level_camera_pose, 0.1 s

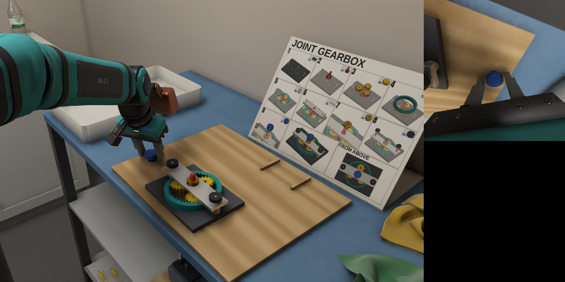R -158 558 874, 11 95 28, -93 0 37, 44. Camera 591, 0 51 86, 100 1 0
R461639468511595528407500537044

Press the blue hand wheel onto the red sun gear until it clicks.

R461640468511595528407500537026
